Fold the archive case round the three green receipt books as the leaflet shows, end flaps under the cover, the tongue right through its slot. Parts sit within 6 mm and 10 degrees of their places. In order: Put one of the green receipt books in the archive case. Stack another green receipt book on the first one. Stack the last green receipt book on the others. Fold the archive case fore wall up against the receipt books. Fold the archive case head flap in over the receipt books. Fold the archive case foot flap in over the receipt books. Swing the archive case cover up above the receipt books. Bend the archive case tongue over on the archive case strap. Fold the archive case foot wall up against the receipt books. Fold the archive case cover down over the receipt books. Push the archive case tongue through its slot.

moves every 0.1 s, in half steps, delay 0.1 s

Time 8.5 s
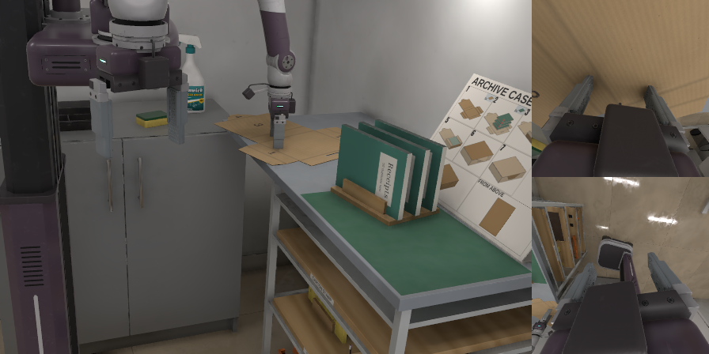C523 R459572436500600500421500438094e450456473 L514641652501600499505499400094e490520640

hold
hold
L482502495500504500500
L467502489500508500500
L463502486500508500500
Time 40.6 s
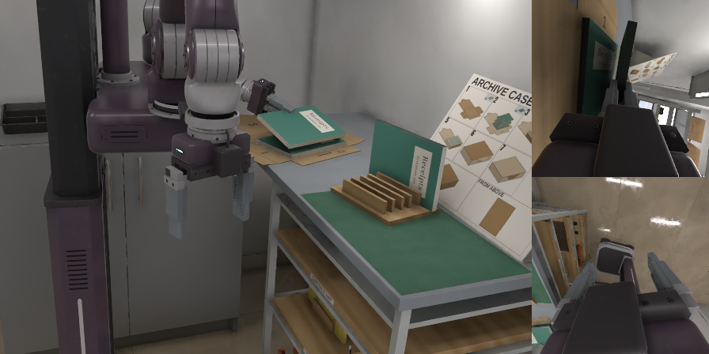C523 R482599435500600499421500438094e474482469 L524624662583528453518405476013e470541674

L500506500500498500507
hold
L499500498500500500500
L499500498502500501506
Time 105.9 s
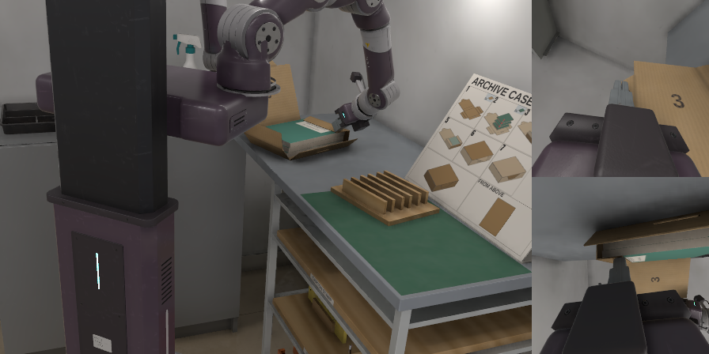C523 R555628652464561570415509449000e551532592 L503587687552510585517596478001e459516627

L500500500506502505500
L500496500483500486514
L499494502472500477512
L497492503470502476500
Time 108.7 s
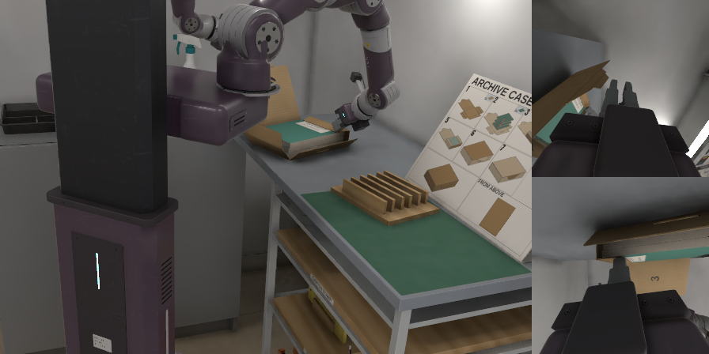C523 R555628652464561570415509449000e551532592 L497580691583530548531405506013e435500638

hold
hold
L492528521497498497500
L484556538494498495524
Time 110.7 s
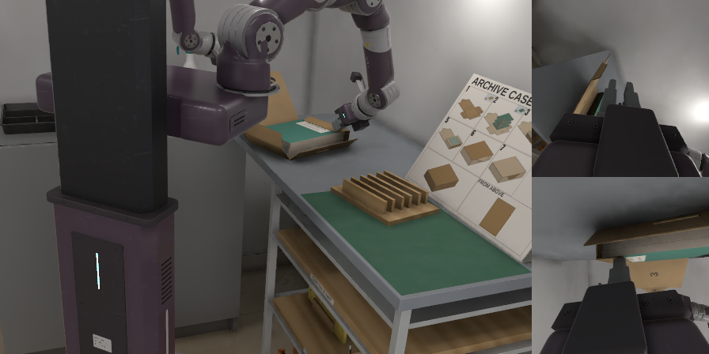C523 R555629652464561570415509449000e551532592 L497591691583530547548420466017e437509643

L499500498518508511500
L499500496520508511500
L499500498520508511500
L499500498520506511500
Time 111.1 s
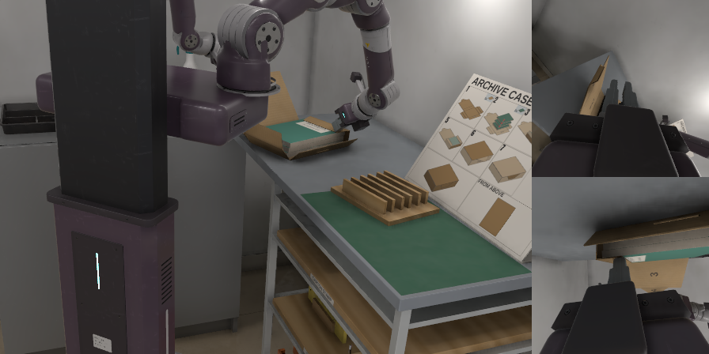C523 R555629652464561570415509449000e551532592 L497591691583530547553430452012e437509643

L500500500512504507500
hold
hold
L498498499500500500497
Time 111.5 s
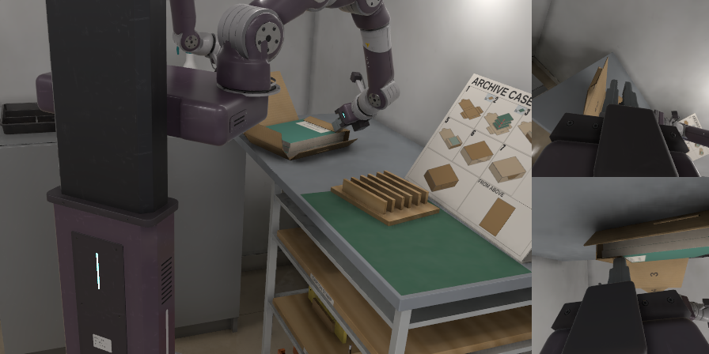C523 R555629652464561570415509449000e551532592 L497591691583530547554437444012e438509643

L498498499500500500506
hold
hold
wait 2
L498490507487498491504
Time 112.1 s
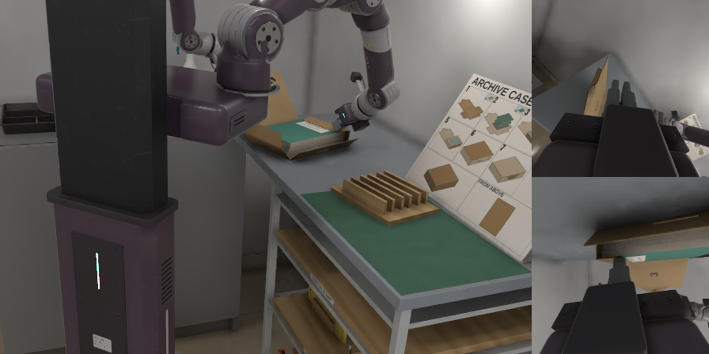C523 R555629652464561570415509449000e551532592 L497591691583530547554437444008e437509643

L498480515474496483508
L497478520469494480500
L496480522469494480505
L494480523469494480500
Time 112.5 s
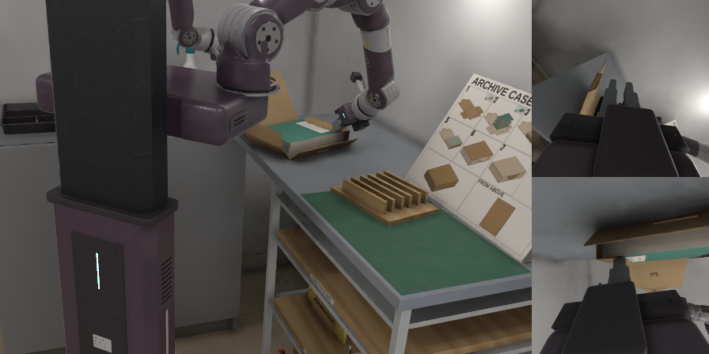C523 R555629652464561570415509449000e551532592 L497588694585529544548423459021e436508644

L494480523470492482507
L493484525470492482500
L488488529470490484507
L484492530468490484500
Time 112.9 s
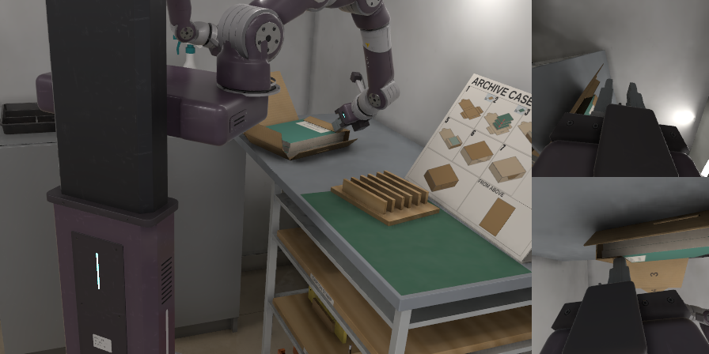C523 R555629652464561570415509449000e551532592 L496585700586527543538409481035e433508645

L484494530468490484500
L483504528468490484500
L484514523470490484500
L483524520470488484500
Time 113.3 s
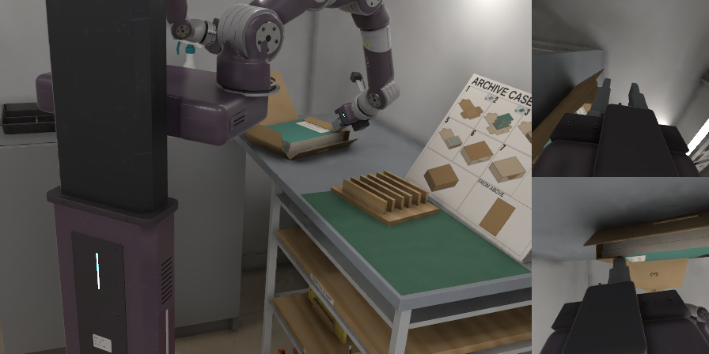C523 R555629652464561570415509449000e551532592 L492585706586527543527404506035e430509648

L486528515471490486505
L490516507483494491500
L496504501493498496497
hold
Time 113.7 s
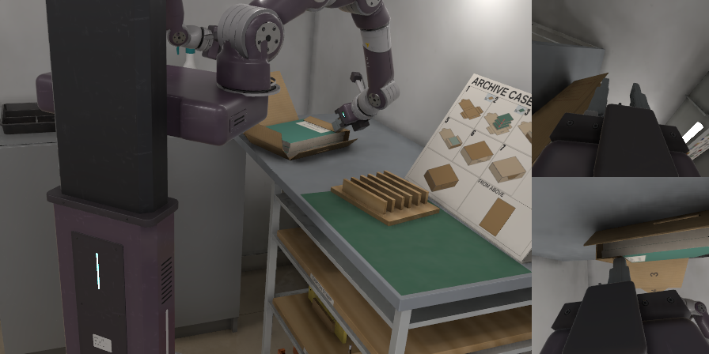C523 R555629652464561570415509449000e551532592 L490589709586527543518404523040e428513651

hold
hold
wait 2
L495522485502500501500
L495542468
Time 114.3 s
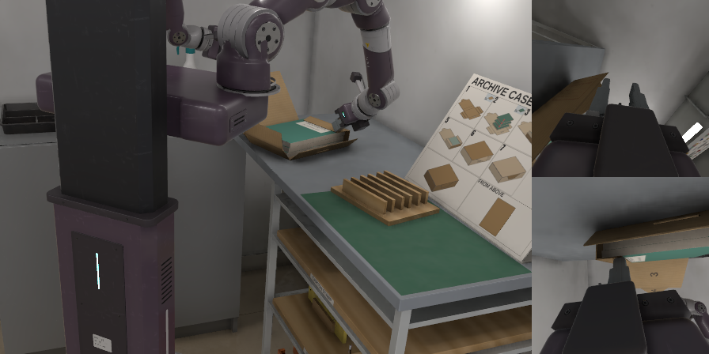C523 R555629652464561570415509449000e551532592 L490589709586527543518404523038e429513652

L499542463502498501500
L505526467
L509514472500500500500
L506506479
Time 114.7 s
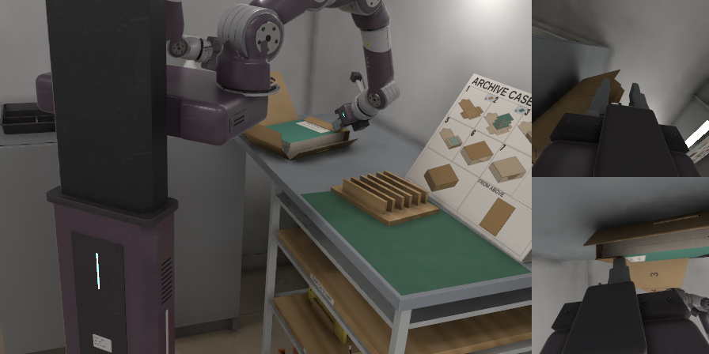C523 R555629652464561570415509449000e551532592 L490597702585527544519404522038e431517652

L503500489
L501498496
hold
hold
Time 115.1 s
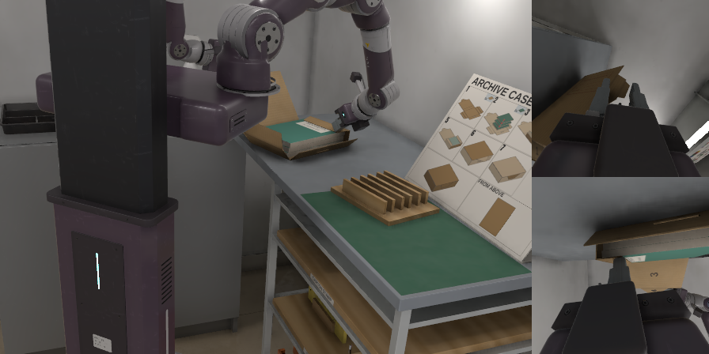C523 R555629652464561570415509449000e551532592 L491598700586527544519404522038e432517651

L499500496
L500502494505502503493
L500500494515506508500
L501500496525508514494
L501500496532510516500
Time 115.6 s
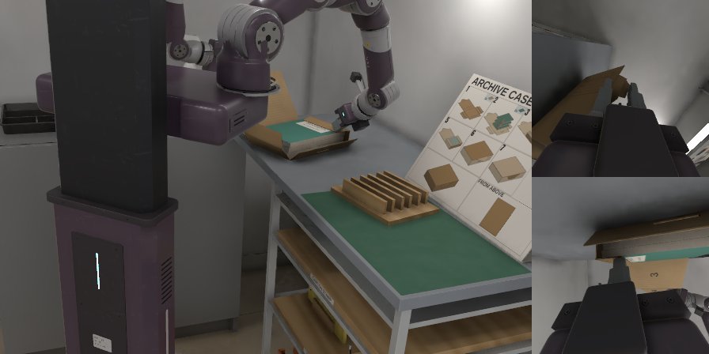C523 R555629652464561570415509449000e551532592 L491598699586527544523404514027e432517651

L501500498532510518496
L501500498532510516500
L501498498530510516495
L501498498527508515500
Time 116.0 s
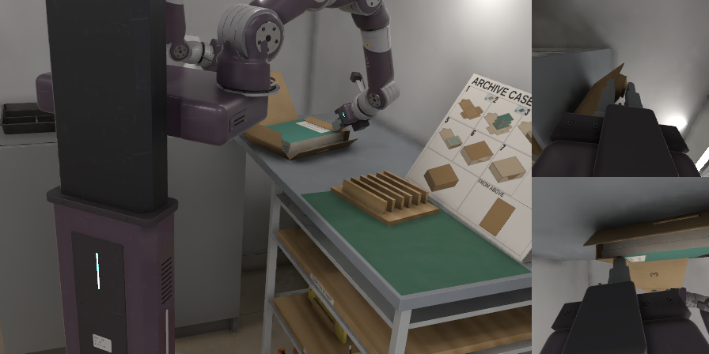C523 R555629652464561570415509449000e551532592 L491598698586526544534407489017e432518651

L501498498522508512500
L501500496520506511500
L501502496520506511495
L499500496520506511500
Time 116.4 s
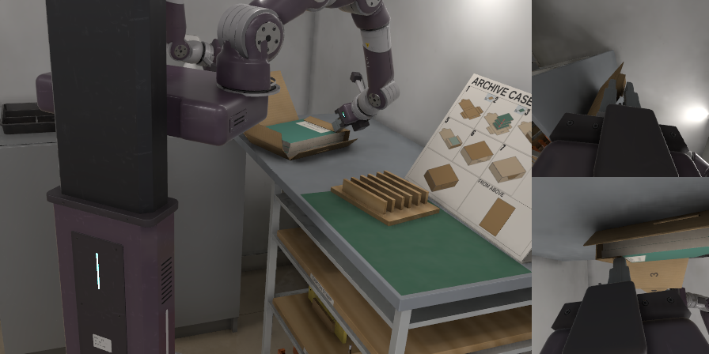C523 R555629652464561570415509449000e551532592 L491598698586527544542414472013e432517650

L499500498520508511500
L499500498520508511500
L499500498519506509500
L499498498512504505500
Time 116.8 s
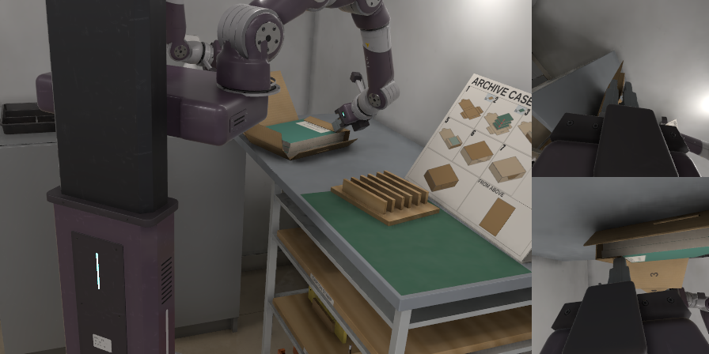C523 R555629652464561570415509449000e551532592 L491598698586527543546422457013e432518650

hold
hold
L499500498500498500496
hold
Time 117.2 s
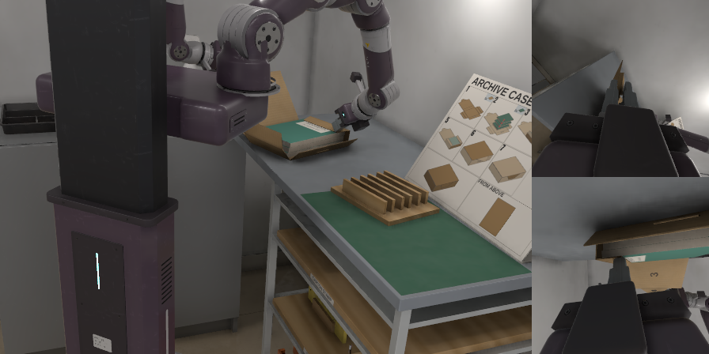C523 R555629652464561570415509449000e551532592 L492598698586527543547425454011e432518650

hold
hold
hold
hold
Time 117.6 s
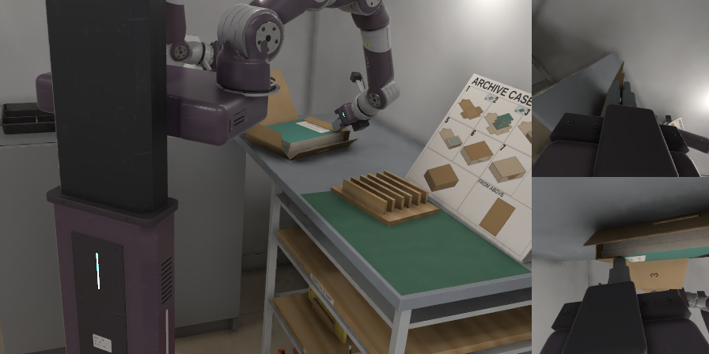C523 R555629652464561570415509449000e551532592 L491598698586526544547425454008e432518650

L499500498500500500516
hold
Le502494508
hold
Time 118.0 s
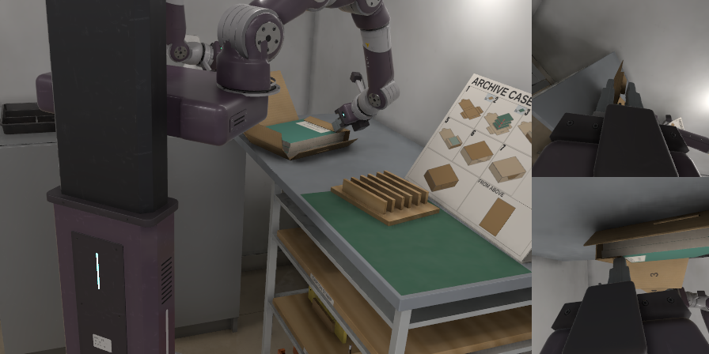C523 R555629652464561570415509449000e551532592 L491598698586526544547425454024e432518650

L500498500504504499500
L498500501510510497500
L489502491517512501500
L476502474522506512500
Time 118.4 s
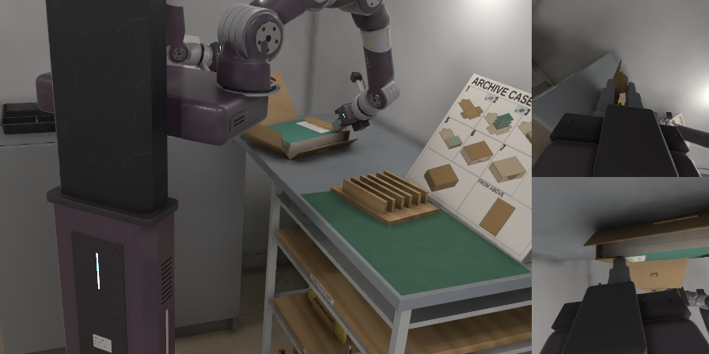C523 R555629652464561570415509449000e551532592 L491599698588524541544427448024e432519652

L472500469524502518496
L481504478519500515500
L491504492511500507500
L498502499503500503500
